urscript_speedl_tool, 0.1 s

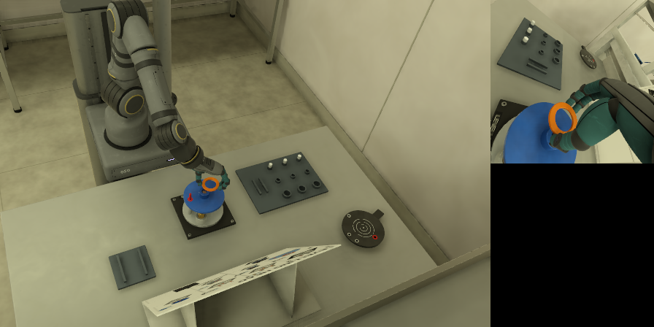R 18 958 758, 1 100 1, 100 -1 -7, 44, tips 13 9 105, 20 66 105, 6 64 105. Base. Camera 1085, 9 75 66, 99 -12 0

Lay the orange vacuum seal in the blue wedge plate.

speedl(in_tool([-0.014, -0.016, 0.047, 0.00, 0.00, 0.00]), a=5)
rq_move(163)
set_thumb([0.000, 0.000, 0.000])
set_index([0.000, 0.000, 0.000])
set_middle([0.000, 0.000, 0.000])
set_base([0.000, 0.000, 0.00])
